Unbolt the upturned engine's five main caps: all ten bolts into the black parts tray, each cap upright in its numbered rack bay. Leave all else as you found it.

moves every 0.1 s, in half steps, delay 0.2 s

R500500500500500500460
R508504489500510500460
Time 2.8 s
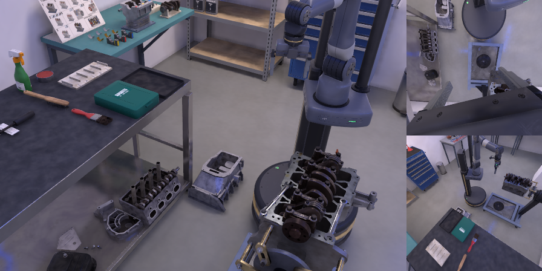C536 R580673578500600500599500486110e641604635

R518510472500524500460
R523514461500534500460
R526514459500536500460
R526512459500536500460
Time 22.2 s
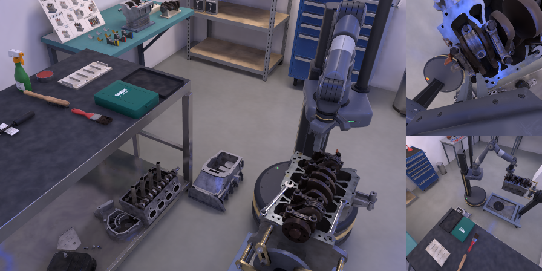C536 R603715521501600500446500416013e630621593

R498494500500406500500
R498492500500406500500
R498492500498406500500
R498492502498414500500
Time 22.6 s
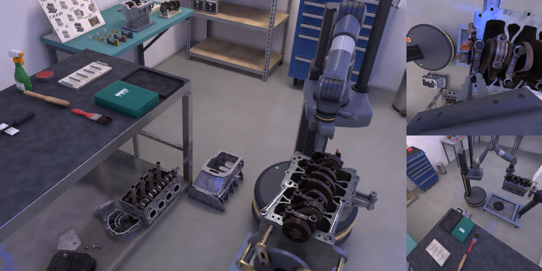C536 R603715521501600501512501401013e630622593

R498492500498446500500
hold
hold
hold
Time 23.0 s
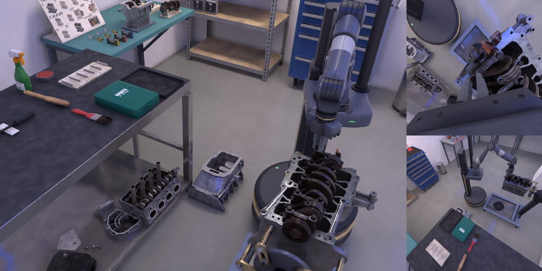C536 R603715521501600500559500419013e630622593

R498492502498462500500
R498492502498422500500
R498492502498408500500
R498492500498406502500
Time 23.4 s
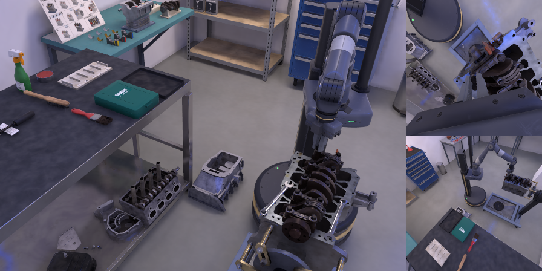C536 R603715521501600500579500438013e630621593

R498492500498406502500
R498492500498408500500
R500492500498406500500
R500492500498406500500
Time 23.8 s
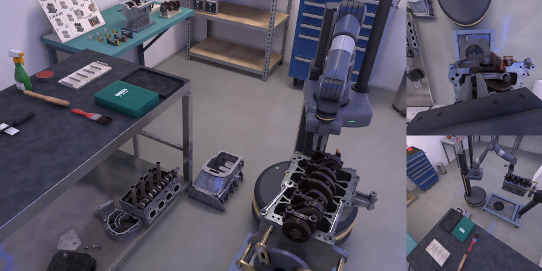C536 R603715522501600501600500495013e630621593

R500492500498408500500
R500492500498414500500
R500492500498444500500
hold
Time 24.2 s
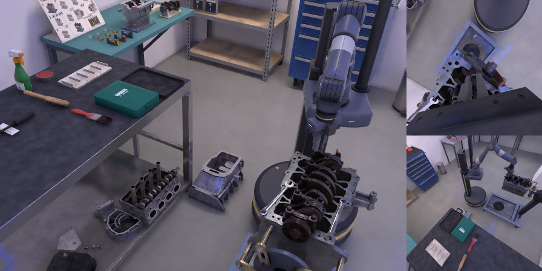C536 R603715522500600501580499560013e630621593

hold
hold
R500492500498462500500
R500492500498424500500
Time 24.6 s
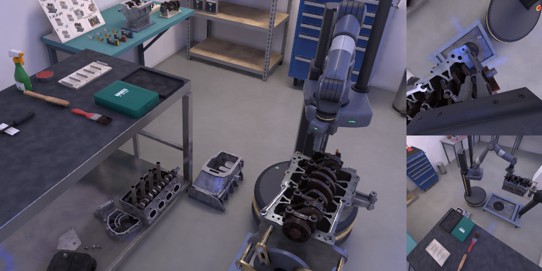C536 R603715522500600501569499572013e630621593

R500492500498408500500
R500492502498406500500
R502492502498406500500
R502492502500408500500
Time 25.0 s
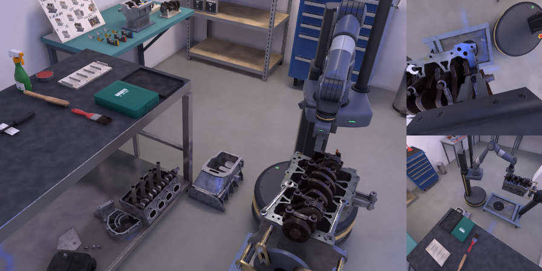C536 R603715521500600500522500598013e631621593

R500492502500408500500
R500492502500406498500
R500492502500406498500
R500492502498414500500
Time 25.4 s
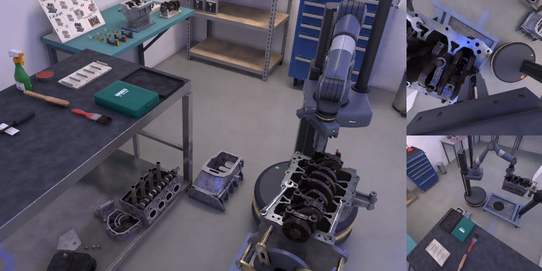C536 R603715521500600500454500589013e631621593

R500492502498446500500
hold
hold
hold
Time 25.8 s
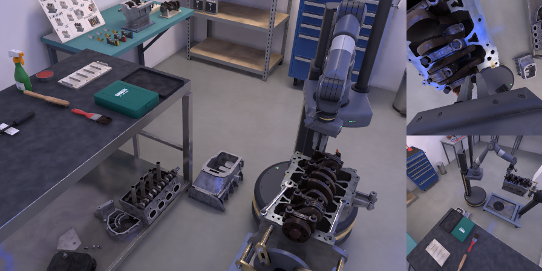C536 R603715521500600500417500556013e631621593

R500496502500500500515
R500500502500500500508
R500502502
R500504502500508500500
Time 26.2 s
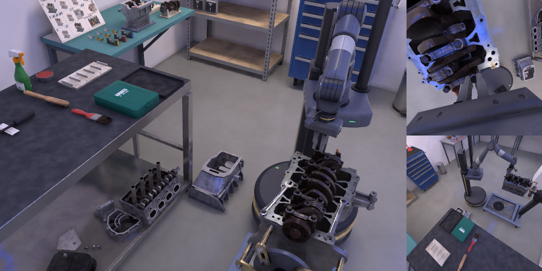C536 R602714521500600500417500556023e630621593

R499502504500546500500
R501500504500584500500
R502498502500602500500
R500498502500608500500
